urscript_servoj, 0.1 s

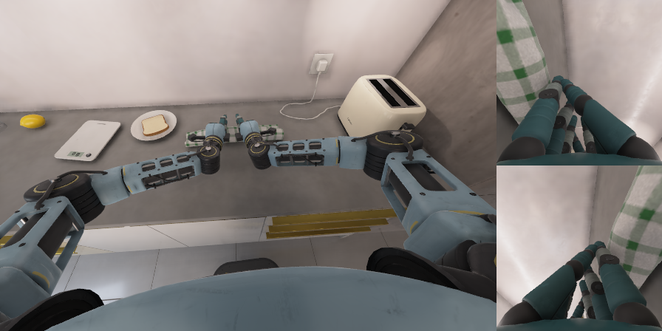R joints 71 29 -102 95 -18 -61 -75, 638 -47 101, 97 16 -19, -18 -3 -98, 0, tips 18 20 129, 19 30 141, -19 10 140, -19 -12 140. L joints 61 28 -91 95 -21 -60 -83, 639 43 102, 97 -14 -19, 18 -3 98, 0, tips 18 -20 129, 19 -31 141, -19 -11 139, -19 10 139. Torso joints 761. Base. Camera 125 -8 539, 56 -6 -83, -11 -99 0
servoj([1.2311, 0.5034, -1.7760, 1.6665, -0.3146, -1.0603, -1.3033]) # right
rq_move(255) # right
set_thumb([0.018, 0.020, 0.129]) # right
set_index([0.019, 0.030, 0.141]) # right
set_middle([-0.019, 0.010, 0.140]) # right
set_ring([-0.019, -0.012, 0.140]) # right
servoj([1.0733, 0.4959, -1.5812, 1.6564, -0.3649, -1.0438, -1.4482]) # left
rq_move(255) # left
set_thumb([0.018, -0.020, 0.129]) # left
set_index([0.019, -0.031, 0.141]) # left
set_middle([-0.019, -0.011, 0.139]) # left
set_ring([-0.019, 0.010, 0.139]) # left
set_torso([0.761])
set_base([0.000, 0.000, 0.0000])

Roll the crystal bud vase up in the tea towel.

servoj([1.2200, 0.4985, -1.7797, 1.6559, -0.3288, -1.0592, -1.2929]) # right
set_thumb([0.018, 0.035, 0.119]) # right
set_index([0.019, 0.012, 0.140]) # right
set_middle([-0.019, 0.010, 0.139]) # right
servoj([1.0634, 0.4926, -1.5854, 1.6466, -0.3798, -1.0409, -1.4368]) # left
set_thumb([0.019, -0.034, 0.120]) # left
set_index([0.019, -0.012, 0.140]) # left
set_middle([-0.019, -0.010, 0.140]) # left
set_base([0.000, 0.000, 0.0001])
